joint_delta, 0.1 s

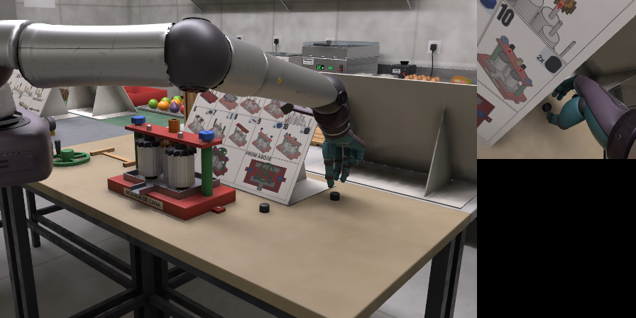R joints 43 89 72 59 -71 39 -14, 744 -100 51, 0 0 -100, 92 40 0, 36, tips 15 21 124, 24 72 125, 6 72 126, -10 41 66, -21 39 60. Torso joints 783. Base. Camera 3 -839 391, 52 81 -28, 84 -54 1

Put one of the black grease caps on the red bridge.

R500507495499497492499501t500500500i500501500m500500500r500500499l500501500 B500500500
